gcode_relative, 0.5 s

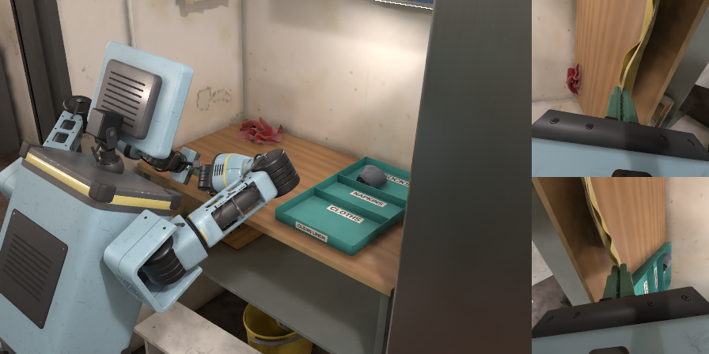R 581 -37 68, 80 3 -61, 61 0 80, 3. L 581 170 68, 79 -4 -61, -61 0 -79, 3. Base. Camera -555 -1113 969, 66 58 -47, 66 -75 0

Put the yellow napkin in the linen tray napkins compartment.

T1 G91 G1 X-0.6 Y0.3 Z57.5 A0.0 B-0.3 C0.0 S0.0
T2 G91 G1 X0.0 Y-0.1 Z57.5 A0.0 B-0.5 C0.0 S0.0
